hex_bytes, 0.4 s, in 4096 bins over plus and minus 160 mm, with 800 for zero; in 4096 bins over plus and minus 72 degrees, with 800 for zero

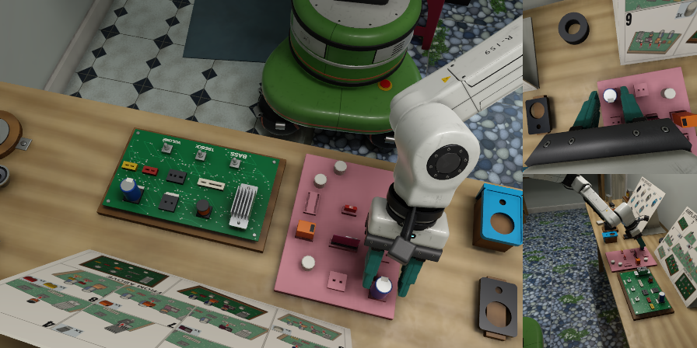R 171 660 176, -11 88 -46, -97 0 24, 39. Camera 1499, -1 89 46, 100 1 0

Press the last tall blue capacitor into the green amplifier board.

7BE80188480080080096A
